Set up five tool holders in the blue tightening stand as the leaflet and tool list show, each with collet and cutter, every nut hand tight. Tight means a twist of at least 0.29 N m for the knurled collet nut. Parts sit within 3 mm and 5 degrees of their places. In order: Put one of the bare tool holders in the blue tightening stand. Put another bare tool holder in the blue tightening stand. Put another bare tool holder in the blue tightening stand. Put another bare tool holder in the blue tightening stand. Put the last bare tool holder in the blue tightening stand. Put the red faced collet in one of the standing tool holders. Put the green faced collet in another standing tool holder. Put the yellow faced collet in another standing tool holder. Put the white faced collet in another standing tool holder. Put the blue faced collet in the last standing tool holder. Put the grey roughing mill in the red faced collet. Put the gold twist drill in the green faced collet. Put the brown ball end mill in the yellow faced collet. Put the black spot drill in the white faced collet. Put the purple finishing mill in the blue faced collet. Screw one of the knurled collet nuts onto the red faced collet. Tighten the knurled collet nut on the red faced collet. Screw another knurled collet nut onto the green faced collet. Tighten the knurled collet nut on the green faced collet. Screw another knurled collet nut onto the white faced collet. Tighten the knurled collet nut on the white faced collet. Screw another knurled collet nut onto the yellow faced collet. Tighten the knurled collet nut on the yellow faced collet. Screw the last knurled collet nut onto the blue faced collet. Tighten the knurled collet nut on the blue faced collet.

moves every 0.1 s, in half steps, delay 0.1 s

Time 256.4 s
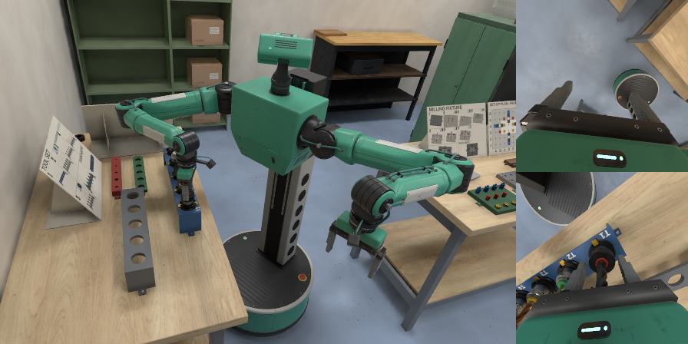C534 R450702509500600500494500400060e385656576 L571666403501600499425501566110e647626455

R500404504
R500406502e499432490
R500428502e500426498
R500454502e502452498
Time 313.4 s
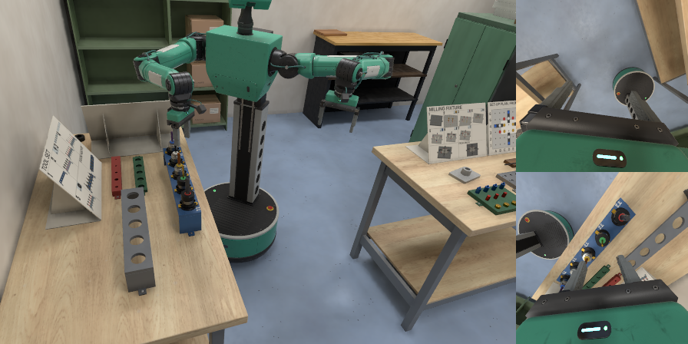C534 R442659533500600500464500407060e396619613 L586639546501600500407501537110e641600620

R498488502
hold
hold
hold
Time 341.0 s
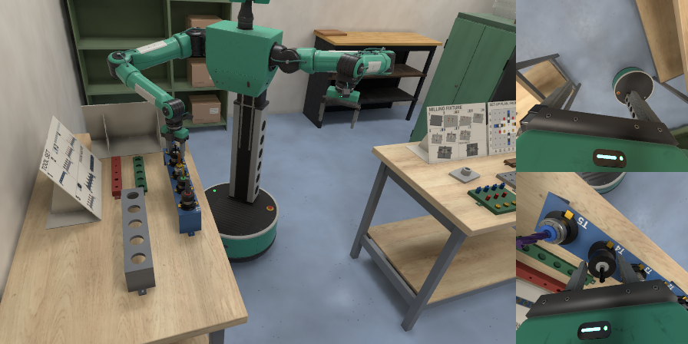C534 R426705580500600500594500466057e359630642 L586636546501600500407501537110e641596620

R498498502498390500500
R500498502498390500500
R500500504500388500500
R500500504500390500500e504486492
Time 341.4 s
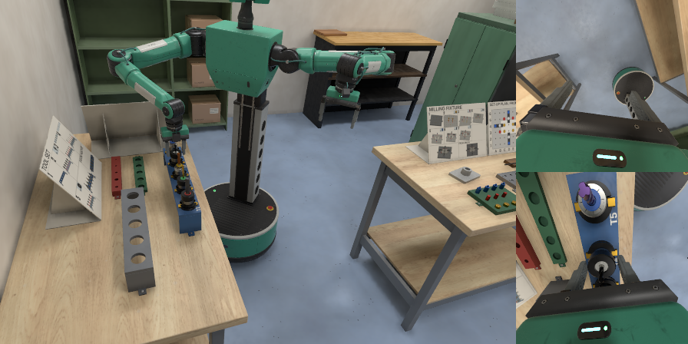C534 R426705580500600500589500546057e359627641 L586636546501600500407501537110e641596620

R498498502500390500500
R498496502500390500500
R500498504500390498500
R500498502498390498500
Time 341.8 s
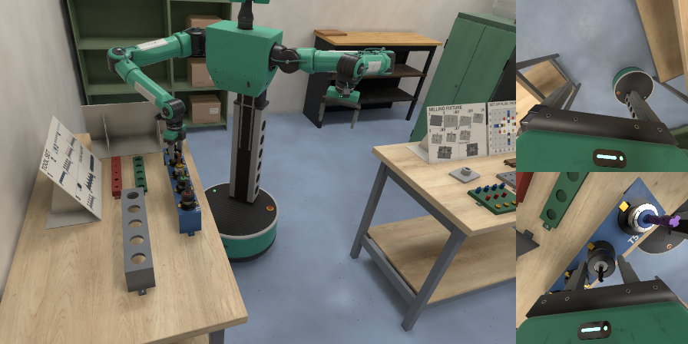C534 R426705580500600500527500596057e359624640 L586636546501600500407501537110e641596620

R498498502498388500500e502488496
R498498504500390500500
R500500504500390500500
R500500502498390500500
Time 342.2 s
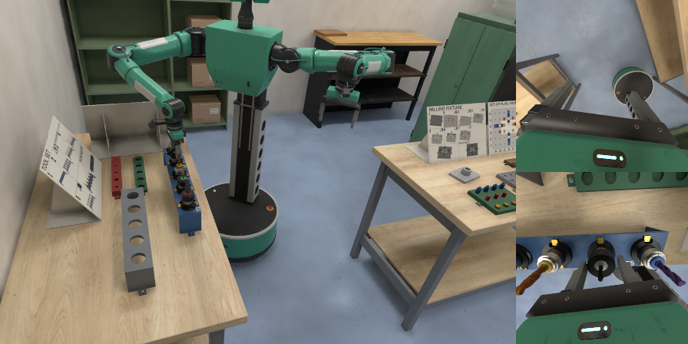C534 R426705581500600500447500585057e360622640 L586636546501600500407501537110e641596620

R500498502498388500500e504484492
R498498502500390500500
R500498502500390500500
R500498504500390500500
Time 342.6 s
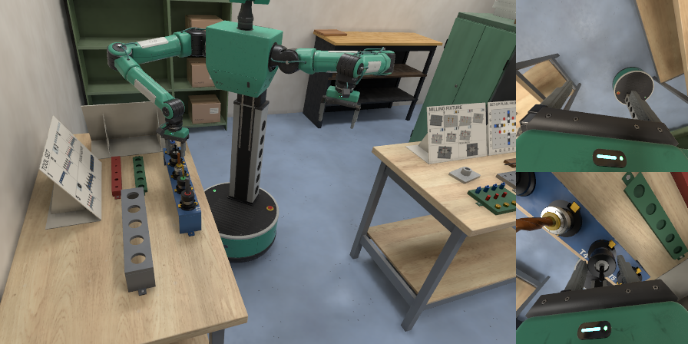C534 R426705580500600500402500519057e360619639 L586636546501600500407501537110e641596620

R498498504498390500500
R498498502498396500500
R500498502500436500500
R500498502500476500500
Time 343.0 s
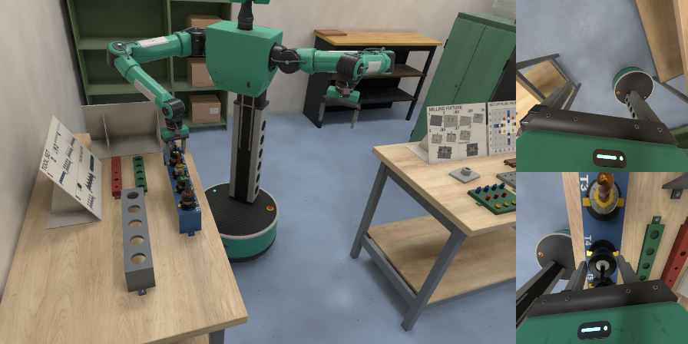C534 R426705580500600500416500446057e360618639 L586636546501600500407501537110e641596620

hold
hold
R498498504500500500460
R498498504500500500460
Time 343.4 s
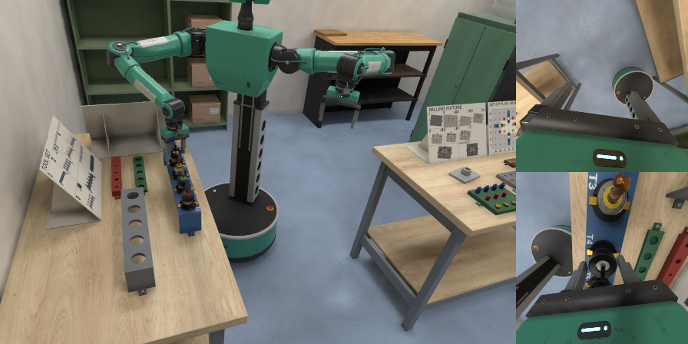C534 R426705580500600500418500442057e360618638 L586636546501600500407501537110e641596620

R500498502500500500460
R502500504500500500490
R502500504500508500490
R502500504500546500490e504502496
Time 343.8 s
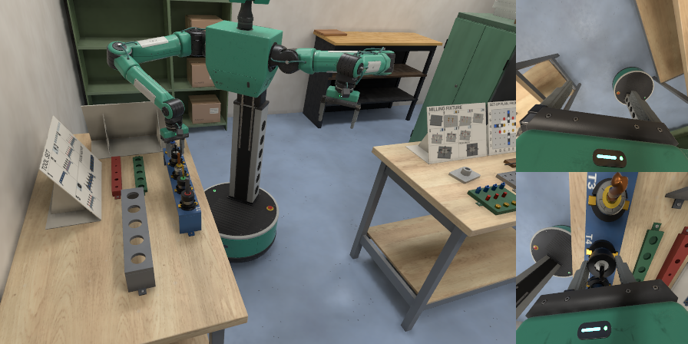C534 R426705580500600500418500443049e360618639 L586636546501600500407501537110e641596620

R502500504500588500500
R502500504500608500500
R500500504500610500500e502506498
R500500504502612500500
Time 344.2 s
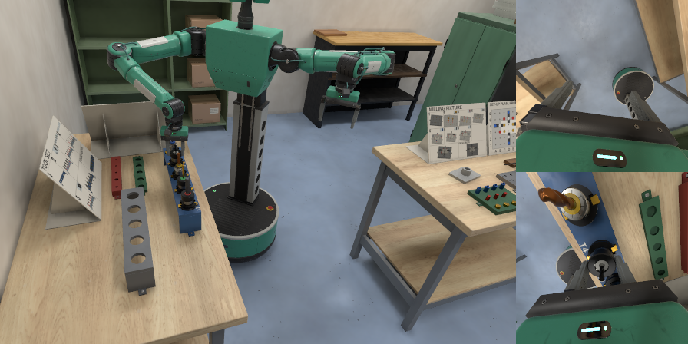C534 R426705580500600499400500502049e360619639 L586636546501600500407501537110e641596620

R500500504502612500500
R500500504500610500500
R500500504500610500500
R500500504502610500500
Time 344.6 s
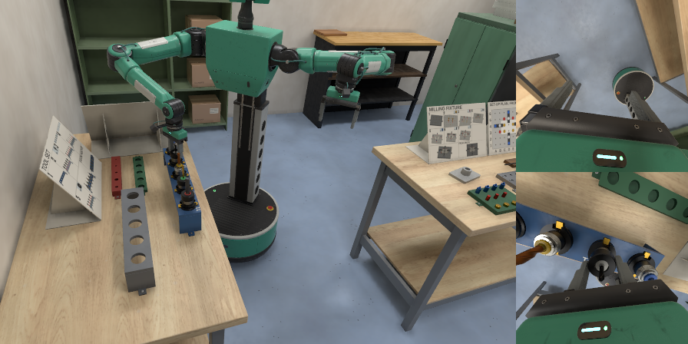C534 R426705580500600499434500575049e360621639 L586636546501600500407501537110e641596620

R498500504502610500500e500506500
R498500504502612500500
R498500504502612500500
R498500506502610500500
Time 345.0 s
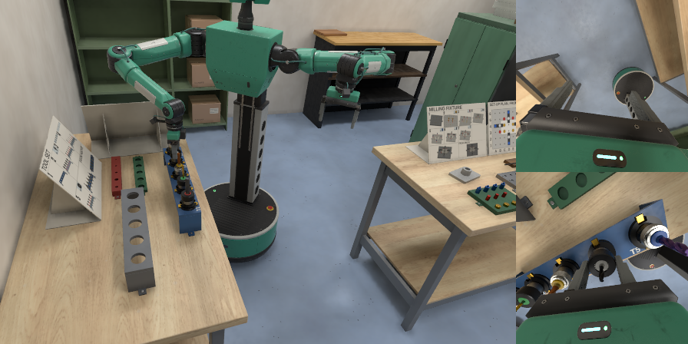C534 R426705580500600499509501600049e359623640 L586636546501600500407501537110e641596620

R498500506502612500500
R498498506502612498500
R498498506502610498500e500510502
R500498506502610498500
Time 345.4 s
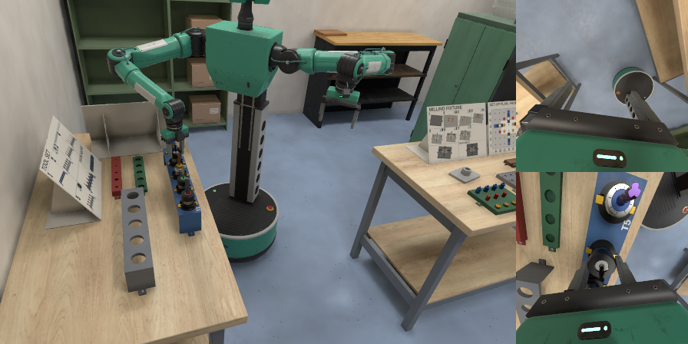C534 R426705580500600499579501561049e359626641 L586636546501600500407501537110e641596620

R500498506502612500500
R500498506502612498500
R500498508502610498500
R500498506502610498500e502514502
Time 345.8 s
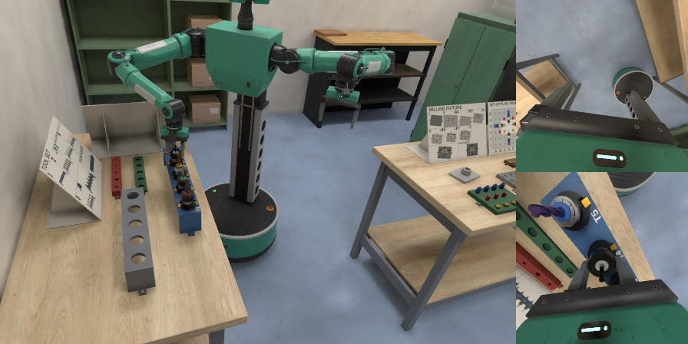C534 R426705580500600499599500483049e359628641 L586636546501600500407501537110e641596620

R500498506502612498500
R502498506500610498500
R502498506500610498500
R502498506500610498500e502514502
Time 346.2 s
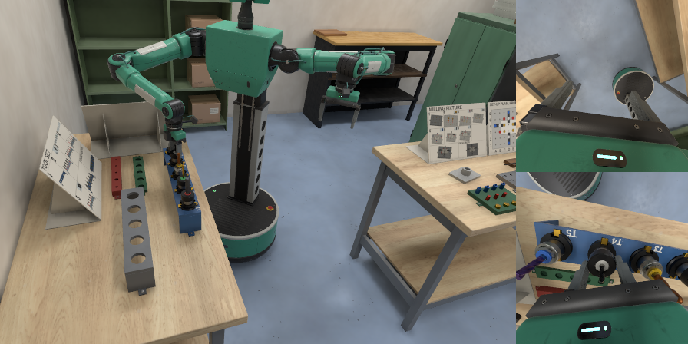C534 R426705580499600499555500416049e359632643 L586636546501600500407501537110e641596620

R502498506502610498500
R502498504500612498500
R502498504500604498510
R502498504500564498508
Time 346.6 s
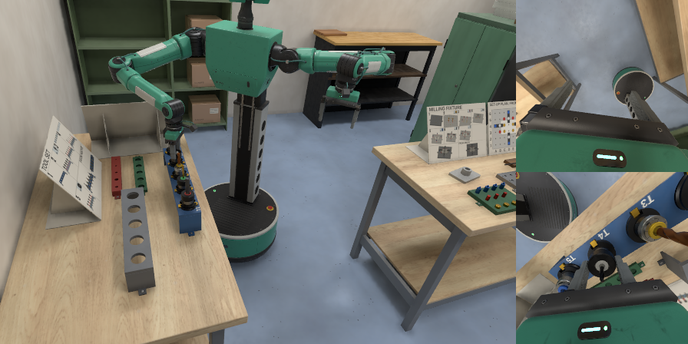C534 R426705580500600500476500403051e359635644 L586636546501600500407501537110e641597620

R500498502500524500500
hold
hold
hold
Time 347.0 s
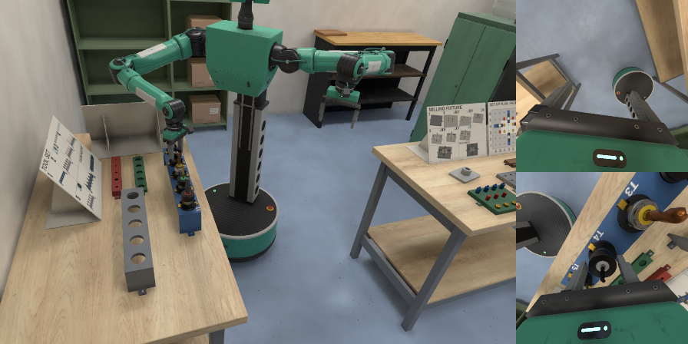C534 R426705580500600500458500409057e359637644 L586636546501600500407501537110e641596620

hold
R500498504500454500500
R500498504500408500500e500480492
R500498502498390500500
R500498502498390498500
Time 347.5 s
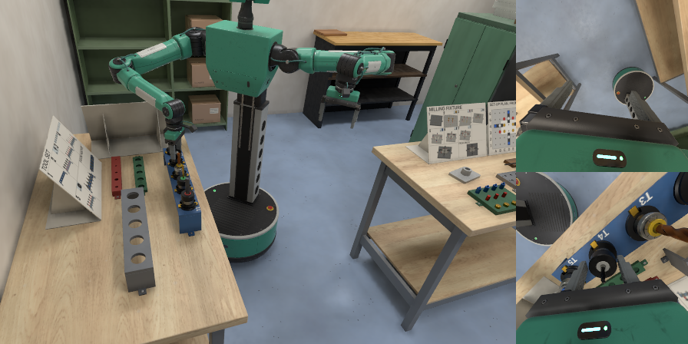C534 R426705581500600500490500401057e359635643 L586636546501600500407501537110e641596620

R498498504500390500500
R498498502500390500500
R500500502498390500500e502482492
R500500502498388500500
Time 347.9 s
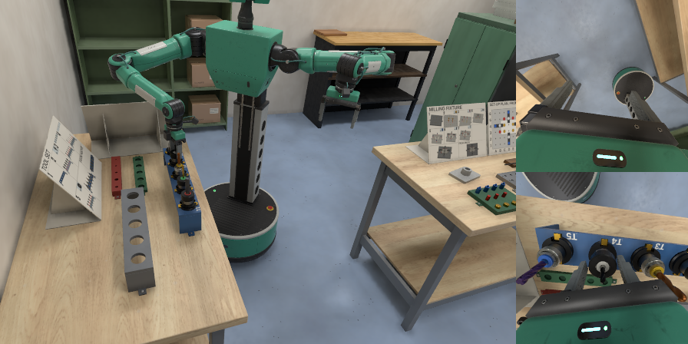C534 R426705580500600500566500425057e359632642 L586636546501600500407501537110e641596620

R498498504500390500500
R498498504500390500500
R498498502498390500500
R500498502498390500500e502486494
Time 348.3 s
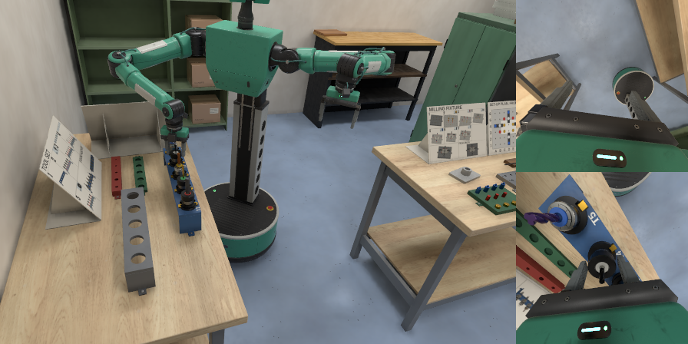C534 R426705581500600500600500497057e359628641 L586636546501600500407501537110e641596620

R500498504500390500500
R500498504500390500500
R498498502500390500500
R498498502500388500500e502484494
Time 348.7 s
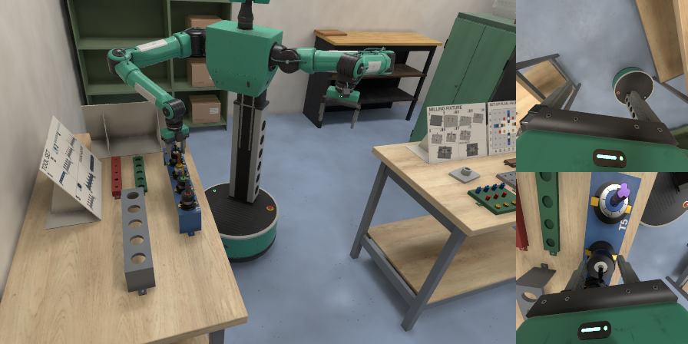C534 R426705581500600500570500571057e359626641 L586636546501600500407501537110e641596620

R498498502500390498500
R500498502498390498500
R500500504498390500500
R500498504500388500500
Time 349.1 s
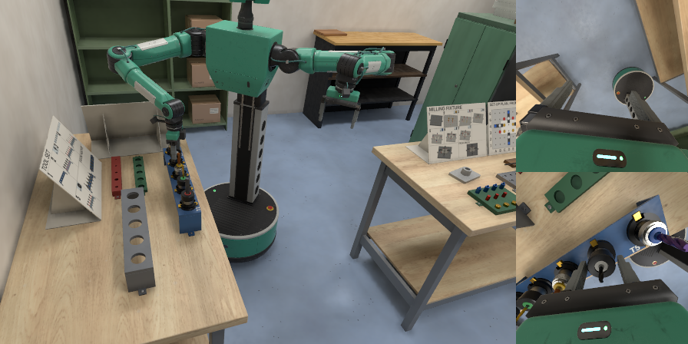C534 R426705580500600500496500600057e359623640 L586636546501600500407501537110e641596620

R500498502500390500500e504484492
R498498502498390500500
R498498502498390500500
R500498504500390500500
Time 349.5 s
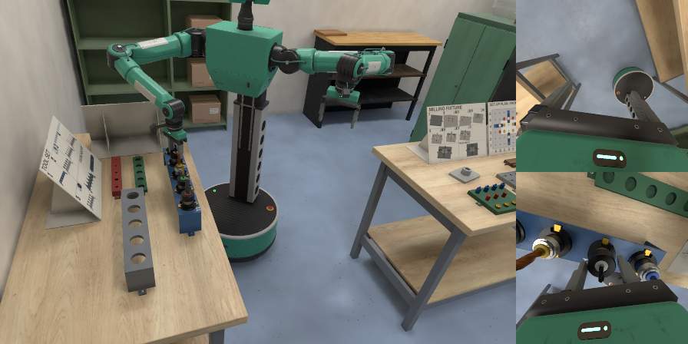C534 R426705580500600499424500564057e360620639 L586636546501600500407501537110e641597620

R500500504500390500500
R500500502500390500500
R500498502498388500500e506486492
R498498502498396500500
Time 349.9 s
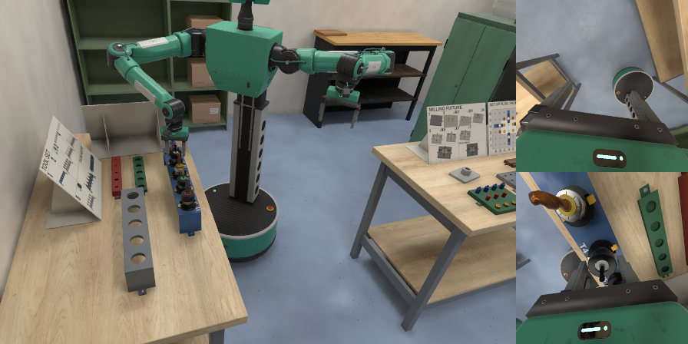C534 R426706581500600500401500488057e360619639 L586636546501600500407501537110e641596620

R498498502500434500500
hold
hold
hold
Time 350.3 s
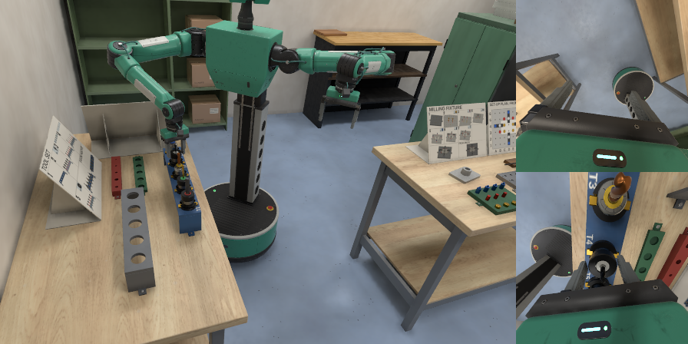C534 R426705580500600500419500442057e361617638 L586636546501600500407501537110e641596620

R500498504500500500460
R500498504500500500460
R502498504500500500460
R502498504500500500490
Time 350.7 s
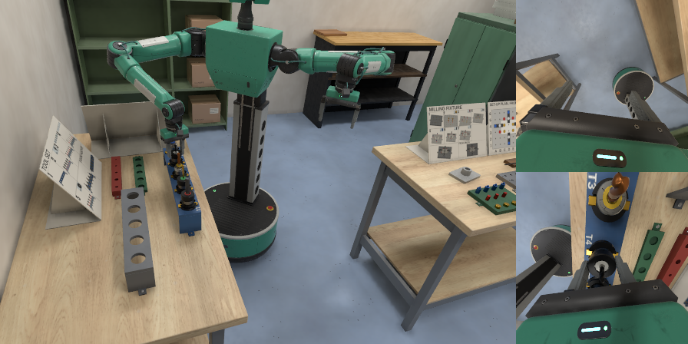C534 R426705580500600500419500442049e361617638 L586636546501600500407501537110e641596620

R502498504500524500490
R500498504500568500490
R500498504500600500500
R500498504500610500500
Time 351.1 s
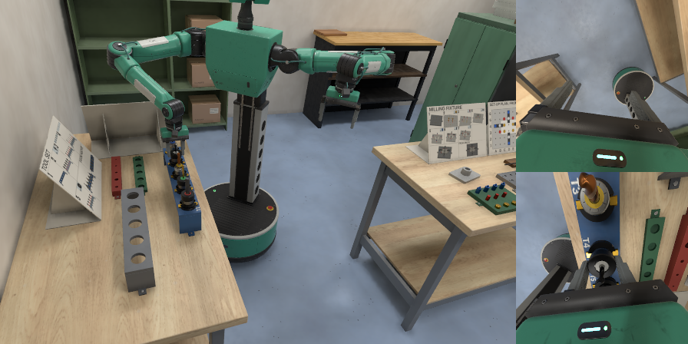C534 R426705580500600500404500471049e360618638 L586636546501600500407501537110e641597620

R500498504500610500500
R500498504500612500500e502504498
R500498504502612500500
R500498504502610500500
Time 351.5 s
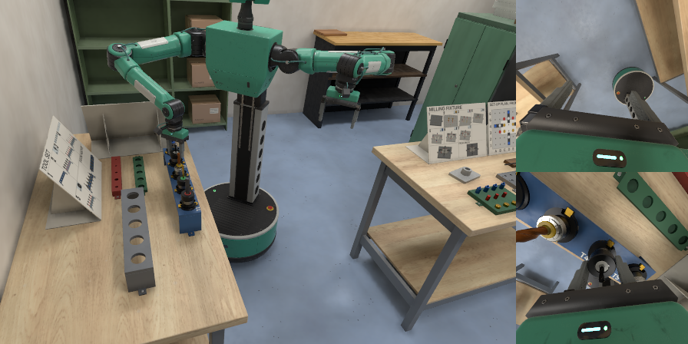C534 R426705580500600499414500551049e360620639 L586636546501600500407501537110e641596620

R500498504502610500500
R500498504502610500500
R500498504502610500500
R500498506502612500500
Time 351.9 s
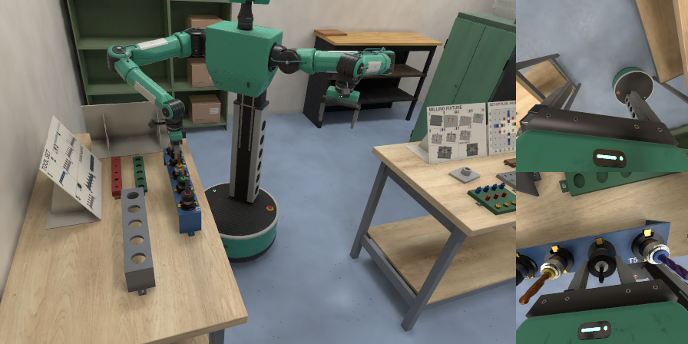C534 R426706580500600499478501598049e360622640 L586636546501600500407501537110e641596620

R500498506502612500500e502510500
R500498506502610500500
R500498506502610498500
R500498506502612498500
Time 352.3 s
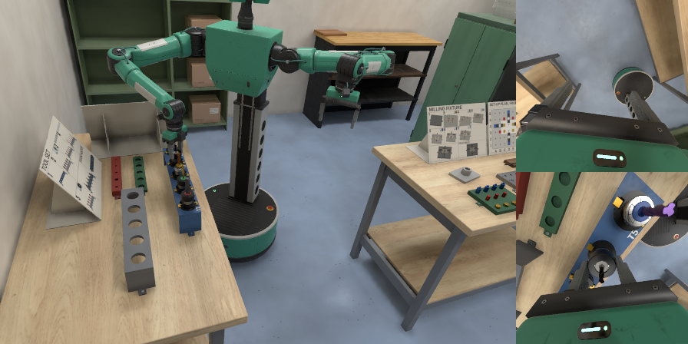C534 R426706580500600499557501582049e359624640 L586636546501600500407501537110e641596620

R500498506502610498500e502512500
R500498506502610498500
R500498506502610498500
R500498506502610498500
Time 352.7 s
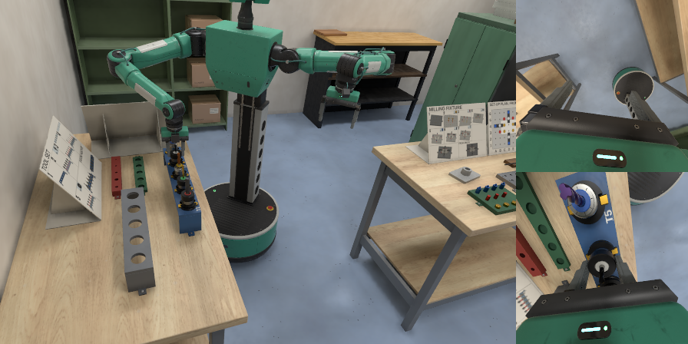C534 R426706580499600499599501514049e359627641 L586636546501600500407501537110e641596620

R500498506502610498500e502510500
R500498506502612498500
R500498506500610498500
R500498506500610498500
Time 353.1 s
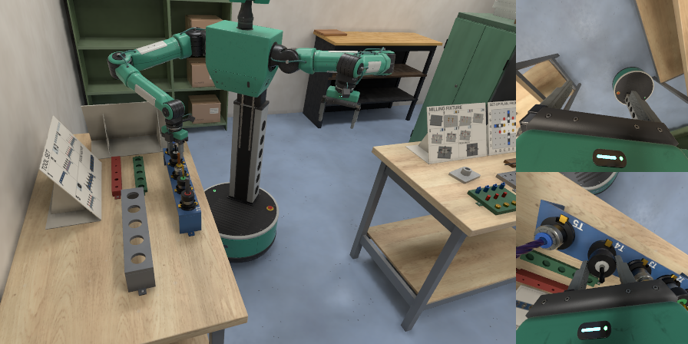C534 R426706580499600500577500436049e359630642 L586636546501600500407501537110e641597620

R500498506500610498500
R502498504500610498500
R502498504500610498500e502514502
R502498504500610498500
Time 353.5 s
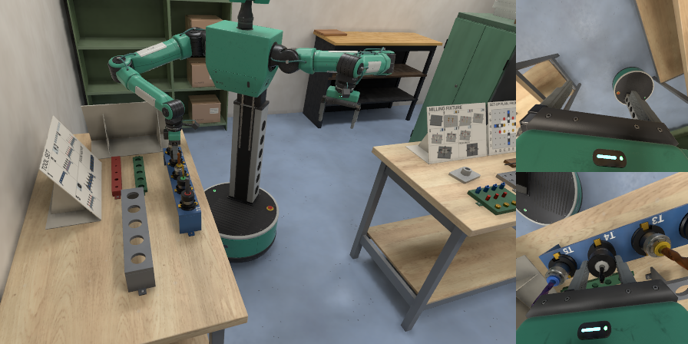C534 R426706580500600500507500400049e359634643 L586636546501600500407501537110e641596620

R500498504500588498510
R500498504500544500508
hold
hold
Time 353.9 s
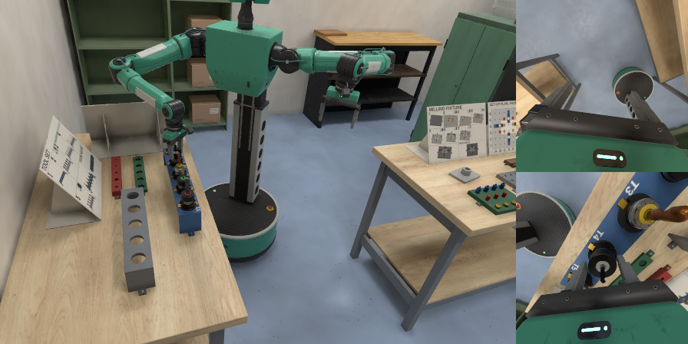C534 R426706581500600500458500409057e359637644 L586636546501600500407501537110e641596620

hold
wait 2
R500498502500454500500
R500498504500408500500
R500498504500390500500e500478492
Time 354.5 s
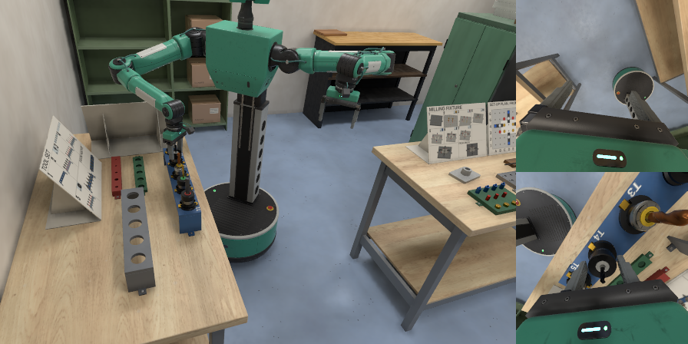C534 R426706580500600500470500405057e359636644 L586636546501600500407501537110e641596620

R500498504500390500500
R500498502498390500500
R500498502498390498500
R498498502500390500500
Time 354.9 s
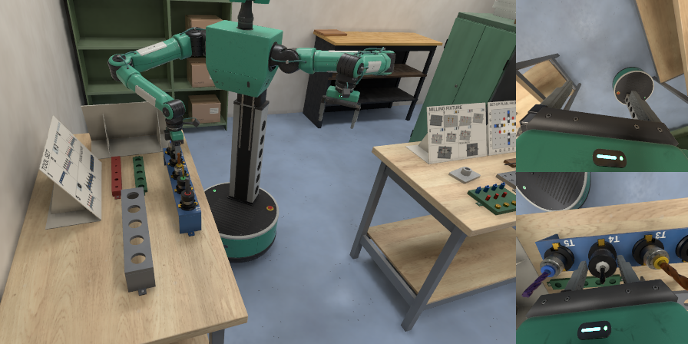C534 R426706580500600500549500413057e359632642 L586636546501600500407501537110e641596620

R498498502500390500500
R500498504500388500500e502482492
R498498504498390500500
R498498502498390500500
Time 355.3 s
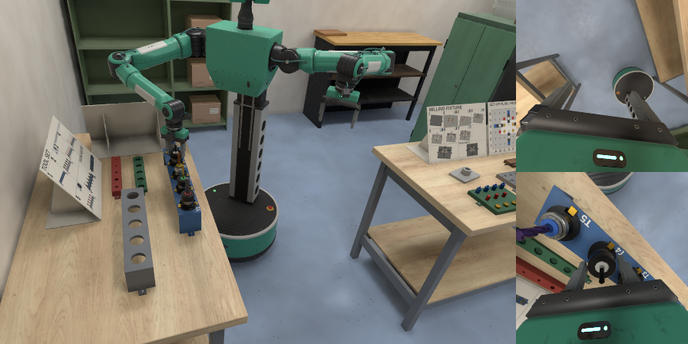C534 R426706580500600500597500477057e359629641 L586636546501600500407501537110e641596620

R498498502500390500500
R500500504500390500500e504484492
R500500504500390498500
R500498502498388498500
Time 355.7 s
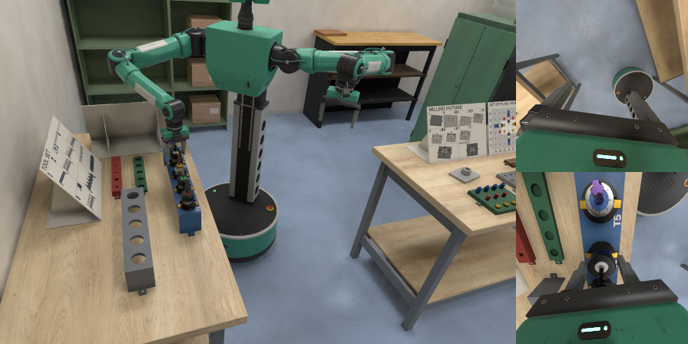C534 R426706581500600500584500555057e359626641 L586636546501600500407501537110e641596620

R498498502498390500500
R498498502498390500500
R500498504500390500500
R500498504500390500500e504484492
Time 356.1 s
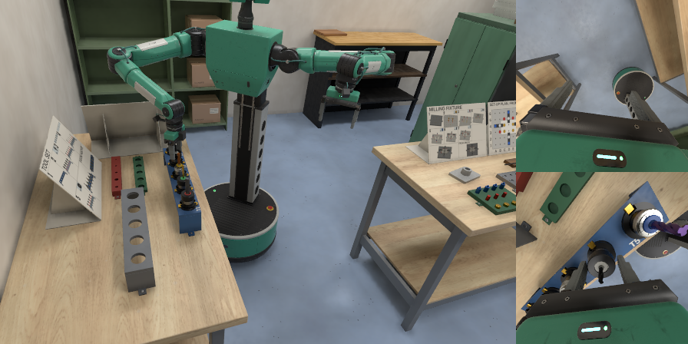C534 R426706580500600499516500599057e359624640 L586636546501600500407501537110e641596620

R500498502500390500500
R500498502498390500500
R498498502498390500500
R498498502500388500500
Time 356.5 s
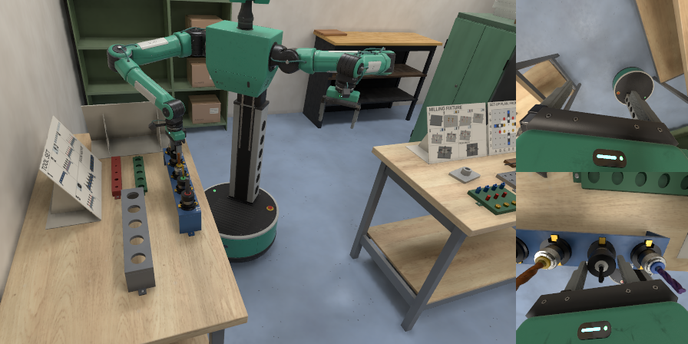C534 R426706580500600500439500579057e360621639 L586636546501600500407501537110e641596620

R498498502500388500500
R500500504500390500500e504490494
R500500504500390500500
R500498502498390500500
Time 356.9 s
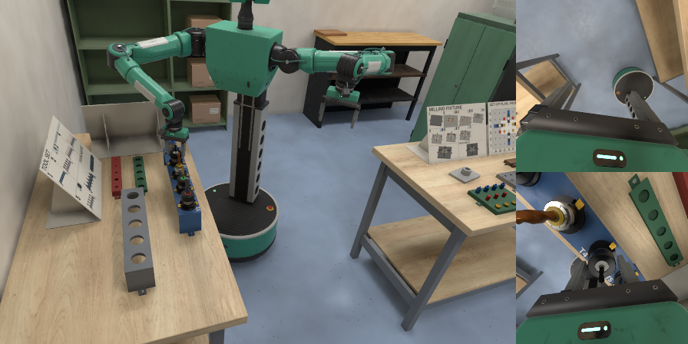C534 R426706580500600500400500509057e360619639 L586636546501600500407501537110e641596620

R498498502498398500500
R498498504500436500500
R500498504500476500500
R500498502
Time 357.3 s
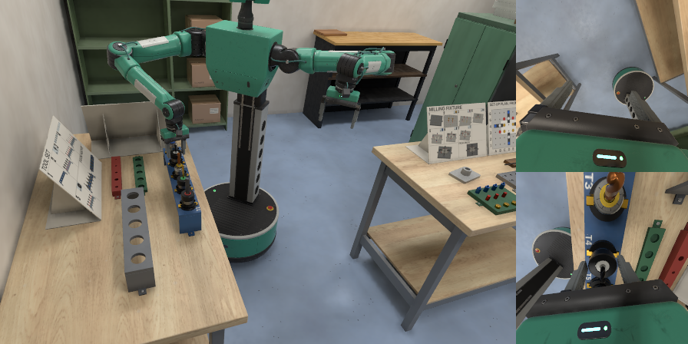C534 R426706581500600500417500444057e360618638 L586636546501600500407501537110e641596620

hold
R498498502500500500460
R498498502500500500460
R498498502500502500460
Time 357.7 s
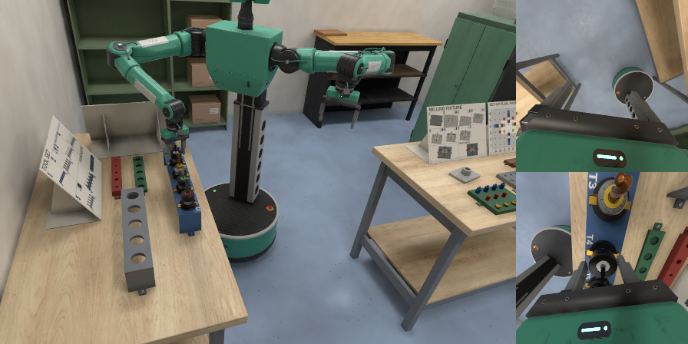C534 R426706580500600500418500442052e360618638 L586636546501600500407501537110e641596620

R502498504500502500490
R502498504500508500490
R502498504500544500490e502500498
R502498504500586500500
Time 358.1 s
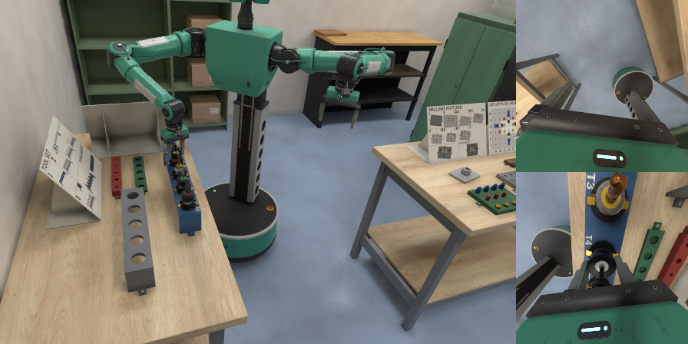C534 R426706580500600500417500444049e360618638 L586636546501600500407501537110e641596620

R500498504500606500500
R500498504500610500500e500508500
R500498504500612500500
R500498504502610500500
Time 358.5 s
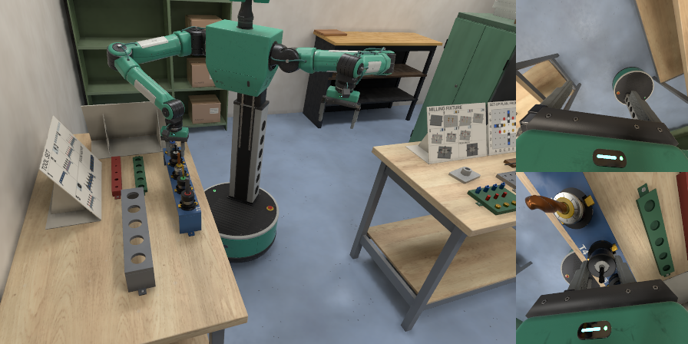C534 R426706580500600499401500512049e360619639 L586636546501600500407501537110e641596620

R500498504502608500500
R500498504502610500500e502508498
R500498504500610500500
R500498504502610500500
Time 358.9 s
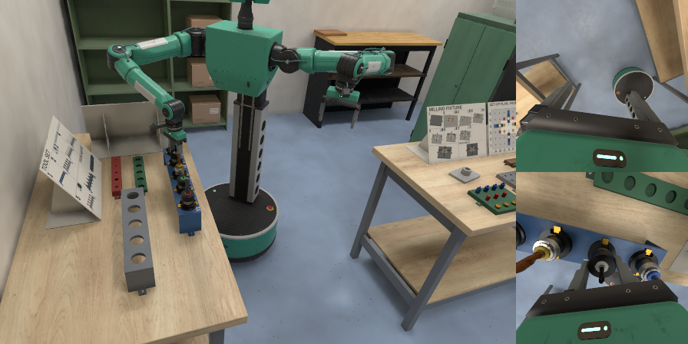C534 R426706580500600500441500580049e360621639 L586636546501600500407501537110e641596620

R500498504502610500500
R500498506502610500500
R500498506502610500500e502510500
R500498506502610498500
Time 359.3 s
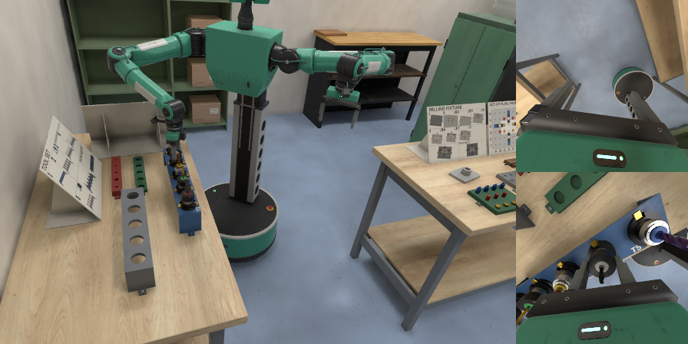C534 R426706580500600499518501598049e359624640 L586636546501600500407501537110e641596620

R500498506502610498500
R500498506502610498500e502514500
R500498506502610498500
R500498506502610498500
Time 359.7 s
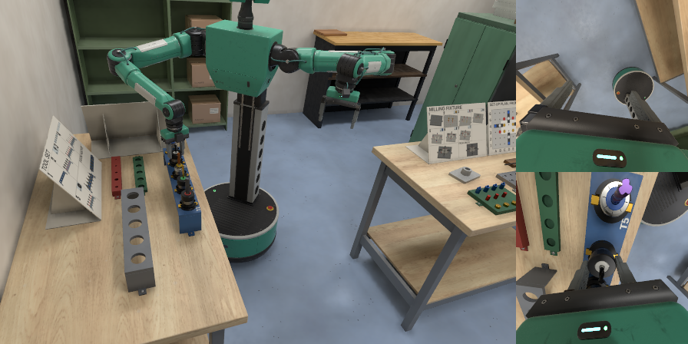C534 R426706580499600499584501554049e359626641 L586636546501600500407501537110e641596620

R500498506502610498500
R500498506502610498500e500510502
R500498506500610498500
R500498506500610498500
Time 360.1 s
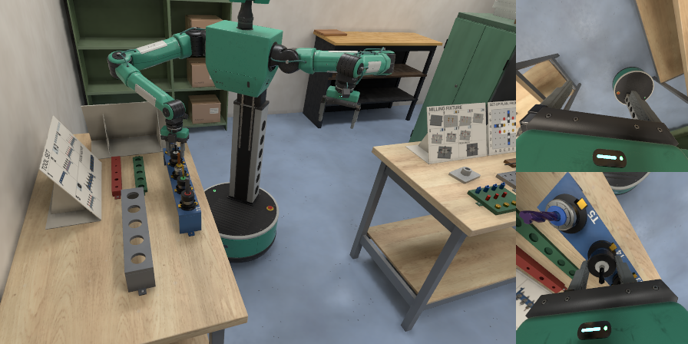C534 R426706580499600499597501476049e359629641 L586636546501600500407501537110e641597620

R500498506500610498500
R502498506500610498500
R498498504500612498500e502512502
R496500502502604500500
